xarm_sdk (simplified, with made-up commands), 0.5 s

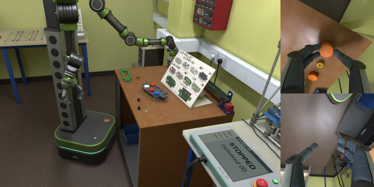R 207 -466 117, 16 0 -99, 55 83 9, 50, tips 0 -34 146, 12 33 146, -12 33 146. L 688 477 39, -2 -2 -100, 64 77 -3, 33, tips 0 24 145, 12 -26 146, -12 -25 146. Base. Camera 835 -1460 826, -19 84 -50, 97 24 4
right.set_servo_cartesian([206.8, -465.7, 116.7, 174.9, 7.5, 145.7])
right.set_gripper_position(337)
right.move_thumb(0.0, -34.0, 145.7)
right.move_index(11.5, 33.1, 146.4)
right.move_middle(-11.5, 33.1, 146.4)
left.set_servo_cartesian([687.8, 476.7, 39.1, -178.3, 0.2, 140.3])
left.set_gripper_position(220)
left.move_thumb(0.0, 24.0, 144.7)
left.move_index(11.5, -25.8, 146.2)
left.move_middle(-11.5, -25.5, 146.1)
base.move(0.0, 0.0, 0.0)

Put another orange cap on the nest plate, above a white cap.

right.set_servo_cartesian([206.7, -466.0, 116.5, 174.9, 7.5, 145.7])
right.move_thumb(0.0, -33.9, 145.9)
right.move_index(11.5, 33.4, 146.4)
right.move_middle(-11.5, 33.4, 146.4)
left.set_servo_cartesian([649.3, 391.3, 84.0, -178.2, -0.3, 134.5])
left.set_gripper_position(110)
left.move_thumb(0.0, 6.7, 139.0)
left.move_index(11.5, -10.0, 141.3)
left.move_middle(-11.5, -10.8, 141.3)
base.move(0.1, -0.2, 0.0)
